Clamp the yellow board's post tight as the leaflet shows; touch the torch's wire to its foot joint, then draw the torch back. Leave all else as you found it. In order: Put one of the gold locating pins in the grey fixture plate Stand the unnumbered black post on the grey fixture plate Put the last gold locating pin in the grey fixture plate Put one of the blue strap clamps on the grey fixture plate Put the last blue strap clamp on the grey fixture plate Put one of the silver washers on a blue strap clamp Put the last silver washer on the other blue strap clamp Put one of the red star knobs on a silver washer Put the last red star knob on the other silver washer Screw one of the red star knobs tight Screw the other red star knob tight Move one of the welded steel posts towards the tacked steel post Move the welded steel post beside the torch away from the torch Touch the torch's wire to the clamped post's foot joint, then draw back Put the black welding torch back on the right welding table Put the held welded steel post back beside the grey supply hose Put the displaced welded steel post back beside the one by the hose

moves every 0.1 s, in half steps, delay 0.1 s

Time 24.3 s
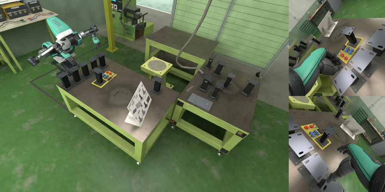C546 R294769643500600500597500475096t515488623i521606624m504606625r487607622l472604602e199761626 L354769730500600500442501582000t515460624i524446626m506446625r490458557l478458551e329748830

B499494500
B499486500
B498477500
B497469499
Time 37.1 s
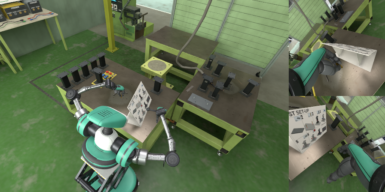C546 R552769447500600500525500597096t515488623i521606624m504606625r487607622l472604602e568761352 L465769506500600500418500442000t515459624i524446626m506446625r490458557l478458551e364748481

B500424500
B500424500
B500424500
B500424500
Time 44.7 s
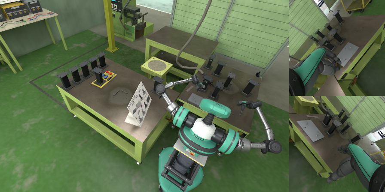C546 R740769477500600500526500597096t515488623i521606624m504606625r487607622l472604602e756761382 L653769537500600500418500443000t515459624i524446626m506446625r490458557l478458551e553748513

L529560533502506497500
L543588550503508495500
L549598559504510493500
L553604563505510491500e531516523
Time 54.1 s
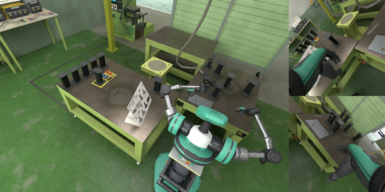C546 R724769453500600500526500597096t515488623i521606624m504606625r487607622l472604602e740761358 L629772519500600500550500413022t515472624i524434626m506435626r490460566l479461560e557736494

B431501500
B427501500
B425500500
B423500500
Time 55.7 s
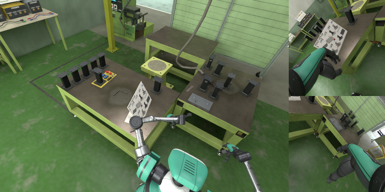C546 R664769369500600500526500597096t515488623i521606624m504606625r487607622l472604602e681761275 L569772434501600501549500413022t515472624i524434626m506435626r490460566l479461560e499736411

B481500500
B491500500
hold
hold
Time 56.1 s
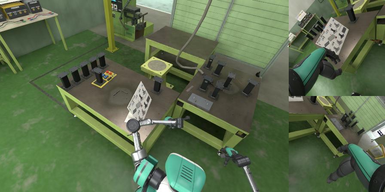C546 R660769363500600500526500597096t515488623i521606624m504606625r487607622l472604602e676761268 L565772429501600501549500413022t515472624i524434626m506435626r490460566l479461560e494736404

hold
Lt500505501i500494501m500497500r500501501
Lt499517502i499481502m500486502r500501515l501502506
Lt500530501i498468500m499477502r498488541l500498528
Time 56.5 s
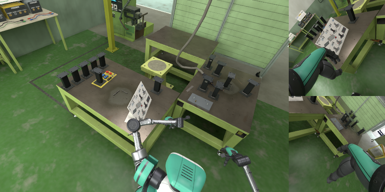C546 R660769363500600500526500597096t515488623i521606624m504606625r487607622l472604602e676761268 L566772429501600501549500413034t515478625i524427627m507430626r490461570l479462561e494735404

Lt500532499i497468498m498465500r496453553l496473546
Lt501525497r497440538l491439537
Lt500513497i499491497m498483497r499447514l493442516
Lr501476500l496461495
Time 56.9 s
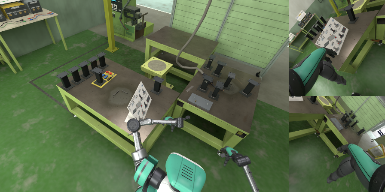C546 R661769364500600500526500597096t515488623i521606624m504606625r487607622l472604602e676761268 L566772429501600500549500413096t515510624i521396625m505398627r486412623l473421610e494736404

Lr501488498l500488495
Li500499500m500499500l500493496
B500503500
Lr500499500l500497498 B500507500
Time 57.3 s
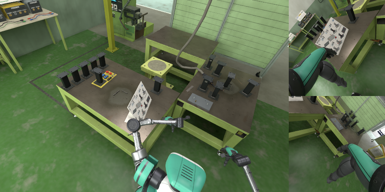C546 R660769364500600500526500597096t515488623i521606624m504606625r487607622l472604602e676761269 L566772429500600501549500413096t515512623i521394624m504394625r488393621l472398603e494736405

B499512500
B499517500
B500522500
B501527500
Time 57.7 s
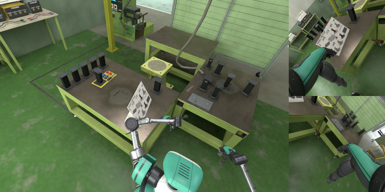C546 R655769367500600500526500597096t515488623i521606624m504606625r487607622l472604602e671761272 L561772433500600501549500413096t515512623i521394624m504394625r488393621l473399604e488735408

B500531500
B500536500
B500540500
B500545500
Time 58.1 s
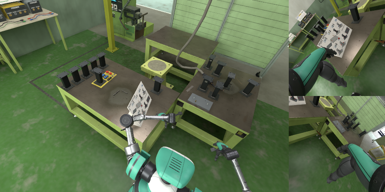C546 R644769375500600500526500597096t515488623i521606624m504606625r487607622l472604602e660761280 L549772441500600501549500413096t515512623i521394624m504394625r488393621l473399604e477735416

B499549500
B500553501
B500556501
B500560500
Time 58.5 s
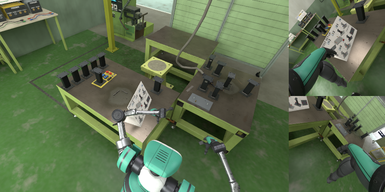C546 R629769386500600500526500597096t515488623i521606624m504606625r487607622l472604602e647761289 L534772451500600501550500413096t515512623i521394624m504394625r488393621l473398604e465736425

B500563500
B500566500
B500568501
B500571500
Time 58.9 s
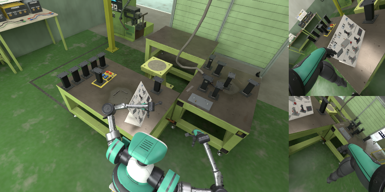C546 R605769402500600500526500597096t515488623i521606624m504606625r487607622l472604602e621761307 L511772468500600500550500413096t515512623i521394624m504394625r488393621l472398604e439736443

B500573500
B500574500
B500575501
B500576501
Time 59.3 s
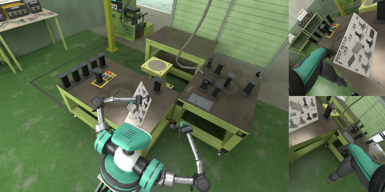C546 R581769419500600500525500597096t515488623i521606624m504606625r487607622l472604602e597761324 L486772485501600500550500413096t515512623i521394624m504394625r488393621l472398603e414735460

B499578500
B500578500
B500578500
B500577501
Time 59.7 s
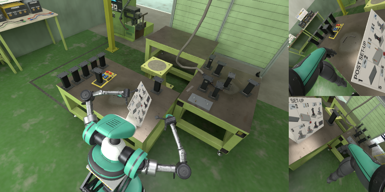C546 R555769437500600500525500597096t515488623i521606624m504606625r487607622l472604602e571761342 L460772502501600500550500413096t515512623i521394624m504394625r488393621l472398603e389735477

B499577500
B500576500
B500575500
B500573501
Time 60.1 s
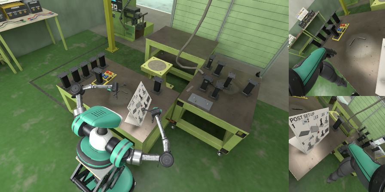C546 R530769455500600500525500597096t515488623i521606624m504606625r487607622l472604602e546761360 L435772520501600500550500413096t515512623i521394624m504394625r488393621l472398603e363735495

B500571500
B500568500
B500566500
B500563501
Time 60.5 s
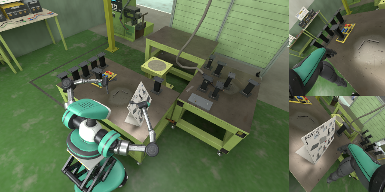C546 R510769469500600500525500597096t515488623i521606624m504606625r487607622l472604602e529761372 L415772534501600500550500413096t515512623i521394624m504394625r488393621l472397603e346736507

B500561500
B500557500
B500554500
B500550501
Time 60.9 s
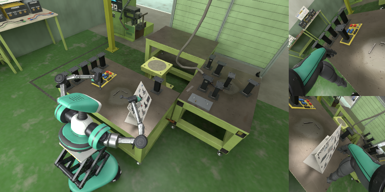C546 R490769483500600500525500597096t515488623i521606624m504606625r487607622l472604602e509761386 L395772548501600500550500413096t515512623i521394624m504394625r488393621l472397603e325736521

B500546500
B500541500
B500537500
B500533500
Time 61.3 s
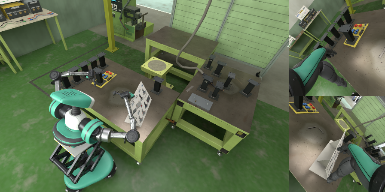C546 R475769493500600500525500597096t515488623i521606624m504606625r487607622l472604602e493761397 L380772558501600500550500413096t515512623i521394624m504394625r488393621l472397603e310736531

B500528500
B500523500
B500518500
B500513500
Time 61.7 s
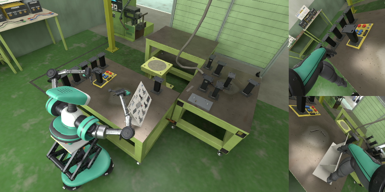C546 R466769499500600500525500597096t515488623i521606624m504606625r487607622l472604602e484761403 L371772564501600500550500413096t515512623i521394624m504394625r488393621l472397603e300736538

B500508500
hold
hold
hold
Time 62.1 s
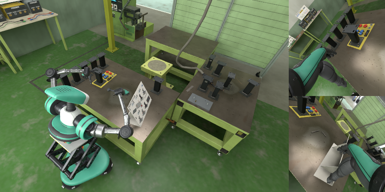C546 R464769501500600500525500597096t515488623i521606624m504606625r487607622l472604602e480761406 L369772566501600500550500413096t515512623i521394624m504394625r488393621l472397603e297736540

hold
hold
hold
hold
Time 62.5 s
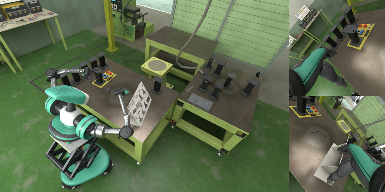C546 R464769501500600500525500597096t515488623i521606624m504606625r487607622l472604602e481761406 L369772566501600500550500413096t515512623i521394624m504394625r488393621l472397603e297736540

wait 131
R498496499 L498496499
Re501506505 Le500504500
Re505516512 Le501508498
Re508528518 Le503512495
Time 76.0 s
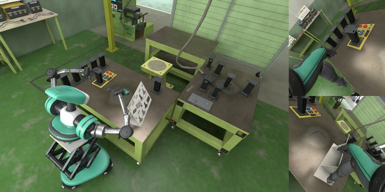C546 R464769500500600500525500597096t515488623i521606624m504606625r487607622l472604602e481761406 L369772565501600500550500413096t515512623i521394624m504394625r488393621l472397603e297736540

Re509532524 Le502512492
R500498500e509530524 L502498501e502512492
R500496500e507524520 L500498500e502508492
R501500498e505516512 Le503506495
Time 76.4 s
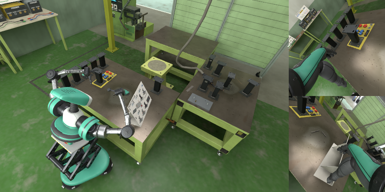C546 R464769501500600500525500597096t515488623i521606624m504606625r487607622l472604602e483768411 L369772566501600500550500413096t515512623i521394624m504394625r488393621l472397603e298739539

R498498499
hold
hold
hold
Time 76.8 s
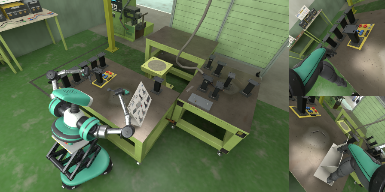C546 R464769501500600500525500597096t515488623i521606624m504606625r487607622l472604602e483769412 L369772566501600501550500413096t515512623i521394624m504394625r488393621l472397603e298739538

hold
hold
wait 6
L506502510504486493500
L512504523508472486500
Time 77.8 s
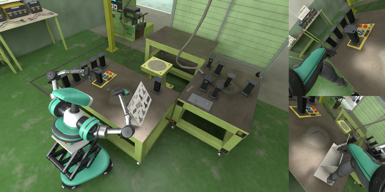C546 R464769501500600500525500597096t515488623i521606624m504606625r487607622l472604602e483769412 L369772566501600501550500414096t515512623i521394624m504394625r488393621l472397603e298739539

L517506535513460482500
L518508541515454479500
L514512540516452477500
L511514541517452475500e518500506
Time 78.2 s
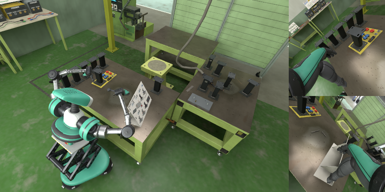C546 R464769501500600500525500597096t515488623i521606624m504606625r487607622l472604602e483769412 L372773572511599509570499428096t515512623i521394624m504394625r488393621l472397603e302739540

L507522548522454478500
L506530557528456479500
L503544567533460482500
L499550573540464484500
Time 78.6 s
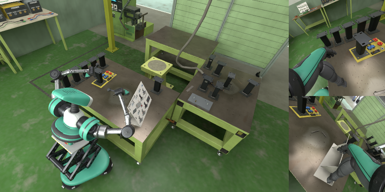C546 R464769501500600500525500597096t515488623i521606624m504606625r487607622l472604602e483769411 L375777582520594529588496453096t515512623i521394624m504394625r488393621l472397603e305740542

L490558577543466486500
L484562576543470486500
L483554562540480486500e490576533
L482540547538490487500e477620544
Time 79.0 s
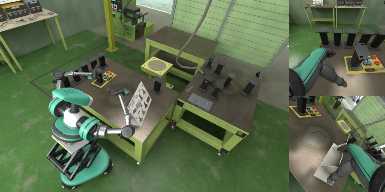C546 R464769501500600500525500597096t515488623i521606624m504606625r487607622l472604602e483769411 L373788599519579558597496475096t515512623i521394624m504394625r488393621l472397603e308745545

L479534541539496485500e464638535
L474530541544504484500e452628516
L472528537550512485500e443620499
L469524533551514483500e439612485
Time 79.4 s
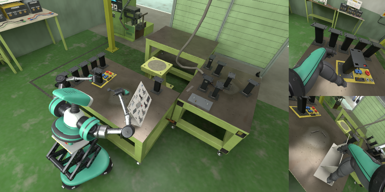C546 R464769501500600500525500597096t515488623i521606624m504606625r487607622l472604602e483769412 L370795609523559577597492477096t515512623i521394624m504394625r488393621l472397603e302769552

L470522531550514485500e441608475
L473518531545514487500e449600468
L473514526541512489500e457594463
L476512525538512490500e466594459
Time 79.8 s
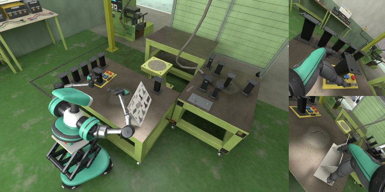C546 R464769501500600500525500597096t515488623i521606624m504606625r487607622l472604602e483769411 L365799617537526589593492463096t515512623i521394624m504394625r488393621l472397603e289795546

L479514525538512490500e477604452
L482516527539512488500e490616441
L482518531539510488500e509628429
L486522540537510489500e539634421
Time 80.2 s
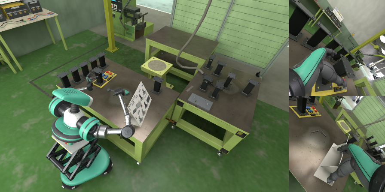C546 R464769501500600500525500597096t515488623i521606624m504606625r487607622l472604602e483769412 L362801622546500589589496454096t515512623i521394624m504394625r488393621l472397603e287817535

L489528547530506492500e567628421
L498530547519502495500e574588448
L506526541e561546478
L507510525e535516495
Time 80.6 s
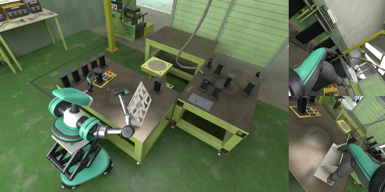C546 R464769501500600500525500597096t515488623i521606624m504606625r487607622l472604602e483769412 L361806631549483585587500450096t515512623i521394624m504394625r488393621l472397603e299835525

L501502510
hold
hold
hold
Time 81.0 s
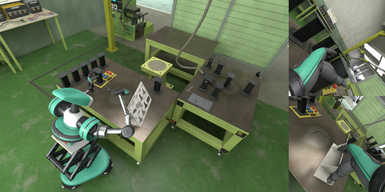C546 R464769501500600500525500597096t515488623i521606624m504606625r487607622l472604602e483769412 L361807633549482585587500450096t515512623i521394624m504394625r488393621l472397603e301836524

hold
hold
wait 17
L512496523e533506503
L522494545e567510509
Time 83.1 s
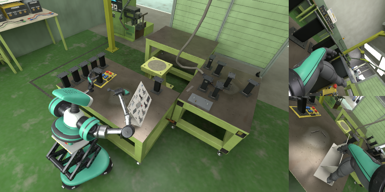C546 R464769501500600500525500597096t515488623i521606624m504606625r487607622l472604602e483769412 L361807634549482585587500450096t515512623i521394624m504394625r488393621l472397603e301836525

L530496559e586508511
L531502557e585502512
L530502552e578494513
L526500543e565490512
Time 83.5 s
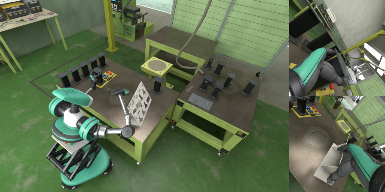C546 R464769501500600500525500597096t515488623i521606624m504606625r487607622l472604602e483769412 L367807645549482585587500450096t515512623i521394624m504394625r488393621l472397603e316837527

L515498525e539492509
L506500510e517496503
hold
hold
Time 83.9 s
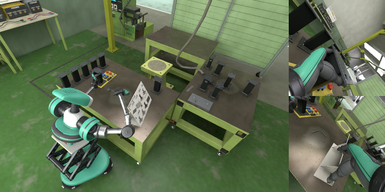C546 R464769501500600500525500597096t515488623i521606624m504606625r487607622l472604602e483769412 L370806649549482585587500450096t515512623i521394624m504394625r488393621l472396602e324835528

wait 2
L502500501500500500500
Ll499499500
Lt500492501i500508501m500504500r500504500l499500500
Lt500490501i500510501m500505500r500505500
Lt500491501m500505500r500505500
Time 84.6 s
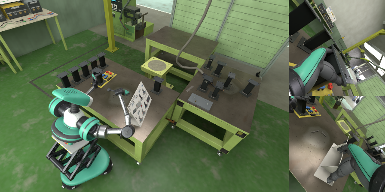C546 R464769501500600500525500597096t515488623i521606624m504606625r487607622l472604602e483769412 L370807650549483586587500450091t515506624i521402625m504397625r488397622l472395602e325835528

Lt500493500i500507500m500505500r500505500
Lt500493500i500507500m500505500r500505500
Lt500497500i500507500m500505500r500505500
Lt500501500i500507500m500505500r500505500
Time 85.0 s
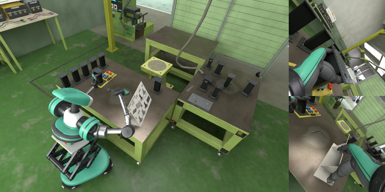C546 R464769501500600500525500597096t515488623i521606624m504606625r487607622l472604602e483769412 L370807650549483585587500450077t515499624i521409625m504402625r488402621l472395602e325835528

Li500502500m500505500r500505500
Lm500505500r500505500
Lm500505500r500505500
Lm500505500r500505500
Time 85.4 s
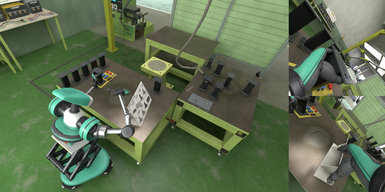C546 R464769501500600500525500597096t515488623i521606624m504606625r487607622l472604602e483769412 L370807650549483586587500450076t515501624i521411625m504408625r488408621l472395602e325835528

Lm500505500r500505500
Lm500501500r500505500
Lt500482501i499510501m500503500r500502500
Lt501467498i499517499m500507499r500503500l500501501
Lt502457494i499523498m500511499r500505500l500502501
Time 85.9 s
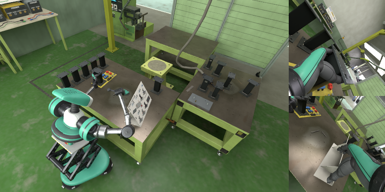C546 R464769501500600500525500597096t515488623i521606624m504606625r487607622l472604602e483769412 L370807650549482586587500451070t515497624i521412625m504411625r488411621l472395602e325835528

Lt502460495m500512499r500506500
Lt502460494i500524498m500513499r500507500l500503502
Lm500512498l500504502
hold
Ll500501501
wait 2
L500480500
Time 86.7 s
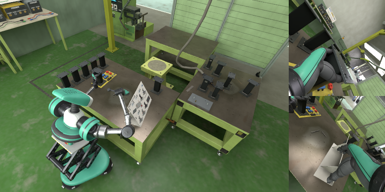C546 R464769501500600500525500597096t515488623i521606624m504606625r487607622l472604602e483769412 L370807650548483586587501451069t516496625i521412625m504412625r487412622l472397603e325835528

L500460500
L501438498
L500416496
L500386488t508459494i501523498m501511499r501505500
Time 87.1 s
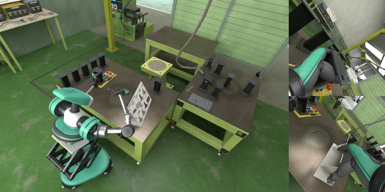C546 R464770502500600499525501597096t515488623i521606624m504606625r487607622l472604602e483769412 L370800650549483586587500451068t507496624i519413625m503412625r487411622l472396603e326834530

L501364478503504499500e502476524
L505370455500520500500e472486516
L510388432500540500500e434496506
L512406412502552501500e407496501
